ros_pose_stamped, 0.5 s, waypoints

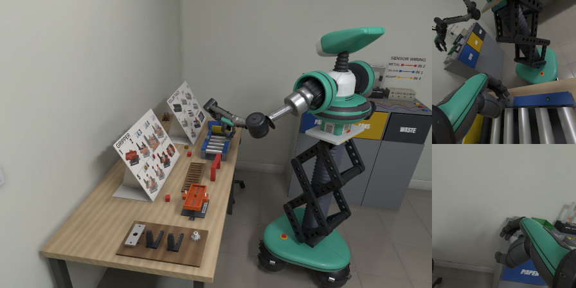R 462 -401 1045, 61 -6 -79, 41 -83 38, 36, tips 15 21 124, 24 73 125, 6 73 125, -10 40 66, -21 39 60. L 407 373 923, 3 -1 -100, 42 91 0, 0, tips 8 -47 119, 23 -61 125, 6 -58 124, -10 -43 56, -22 -42 51. Base. Camera -690 1448 1686, 66 -59 -47, -66 -75 3
right_pose: {position: {x: 0.4618, y: -0.4005, z: 1.0449}, orientation: {x: 0.908, y: 0.269, z: 0.298, w: 0.123}}
right_gripper: {position: 0.0362}
right_thumb: {thumb_x: 0.0149, thumb_y: 0.0213, thumb_z: 0.1241}
right_index: {index_x: 0.0238, index_y: 0.0725, index_z: 0.1250}
right_middle: {middle_x: 0.0059, middle_y: 0.0726, middle_z: 0.1253}
right_ring: {ring_x: -0.0097, ring_y: 0.0401, ring_z: 0.0660}
right_little: {little_x: -0.0210, little_y: 0.0387, little_z: 0.0598}
left_pose: {position: {x: 0.4066, y: 0.3726, z: 0.9235}, orientation: {x: 0.217, y: 0.976, z: -0.003, w: 0.017}}
left_gripper: {position: 0.0000}
left_thumb: {thumb_x: 0.0076, thumb_y: -0.0466, thumb_z: 0.1190}
left_index: {index_x: 0.0233, index_y: -0.0608, index_z: 0.1253}
left_middle: {middle_x: 0.0058, middle_y: -0.0575, middle_z: 0.1240}
left_ring: {ring_x: -0.0098, ring_y: -0.0431, ring_z: 0.0558}
left_little: {little_x: -0.0219, little_y: -0.0416, little_z: 0.0509}
base: {forward: 0.0000, left: 0.0000, turn_left: 0.000}

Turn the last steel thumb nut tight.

right_pose: {position: {x: 0.4614, y: -0.3991, z: 1.0460}, orientation: {x: 0.907, y: 0.269, z: 0.298, w: 0.124}}
right_gripper: {position: 0.0364}
right_thumb: {thumb_x: 0.0146, thumb_y: 0.0207, thumb_z: 0.1241}
right_middle: {middle_x: 0.0059, middle_y: 0.0724, middle_z: 0.1253}
right_ring: {ring_x: -0.0098, ring_y: 0.0402, ring_z: 0.0657}
right_little: {little_x: -0.0207, little_y: 0.0386, little_z: 0.0597}
left_pose: {position: {x: 0.4016, y: 0.3766, z: 0.9197}, orientation: {x: 0.313, y: 0.950, z: -0.001, w: 0.003}}
left_gripper: {position: 0.0075}
left_thumb: {thumb_x: 0.0154, thumb_y: -0.0361, thumb_z: 0.1239}
left_index: {index_x: 0.0236, index_y: -0.0592, index_z: 0.1250}
left_middle: {middle_x: 0.0058, middle_y: -0.0588, middle_z: 0.1246}
left_ring: {ring_x: -0.0097, ring_y: -0.0421, ring_z: 0.0600}
left_little: {little_x: -0.0208, little_y: -0.0406, little_z: 0.0540}
base: {forward: 0.0001, left: 0.0004, turn_left: 0.001}
